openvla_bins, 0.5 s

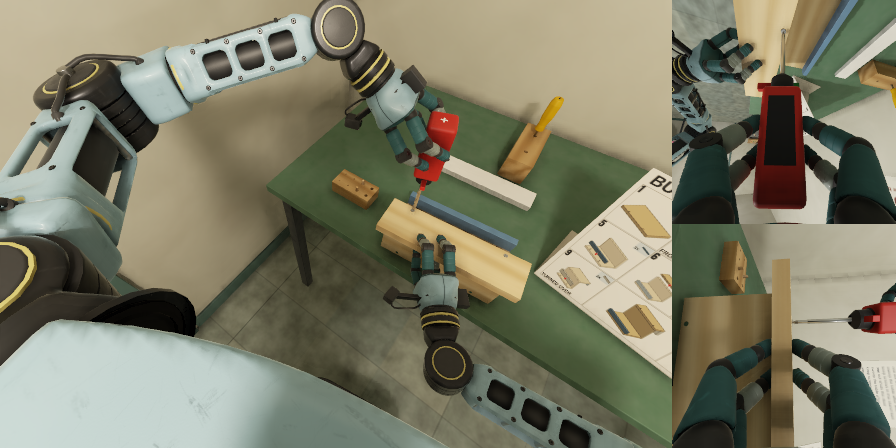R 180 40 578, 7 -80 60, 4 -60 -80, 11, tips 19 -14 130, 19 13 130, -19 14 130, -19 -13 131. L 157 -123 472, 72 57 41, 33 -79 52, 34, tips 18 22 129, 19 -28 131, -19 -28 130, -19 23 130. Base. Head 27 56. Camera 673, 0 -55 -83

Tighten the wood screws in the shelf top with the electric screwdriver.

128 128 128 128 128 128 0 128 128 128 128 128 128 128 128 128 128 128 128 130 131 132 126 128 127 44 128 128 128 128 128 128 128 128 128 128 128 128 128 128 128 128 128
